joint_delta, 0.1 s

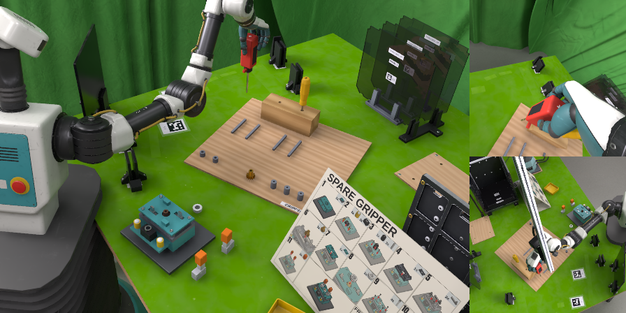R joints 89 35 69 12 -108 3, 602 -544 267, 1 0 -100, 90 -44 0, 36, tips 16 22 125, 21 72 126, 4 72 125, -12 63 122, -28 67 109. Torso joints 155. Base. Camera -884 -601 1088, 75 5 -66, 9 -100 3

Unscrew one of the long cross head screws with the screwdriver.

R501499505499496501485t503539484i499474491m500485495r500501500l500500500 B496504500
